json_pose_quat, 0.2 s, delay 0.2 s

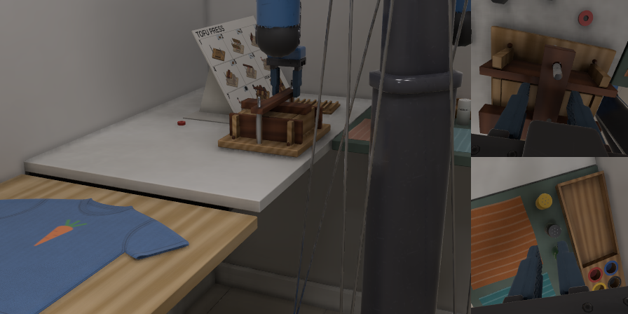R 346 -288 239, 28 -7 -96, 60 -77 23, 22. L 370 69 118, 1 -1 -100, -71 -71 0, 50. Base. Camera -1214 757 506, 90 -31 -32, -33 -94 -1
{"right": {"position": [0.346, -0.288, 0.239], "rotation": [0.082, 0.932, 0.331, 0.123], "gripper": 0.022}, "left": {"position": [0.370, 0.069, 0.118], "rotation": [0.002, 0.924, -0.382, 0.004], "gripper": 0.050}, "base": [0.000, 0.000, 0.000]}

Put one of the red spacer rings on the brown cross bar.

{"left": {"position": [0.374, 0.074, 0.139]}}
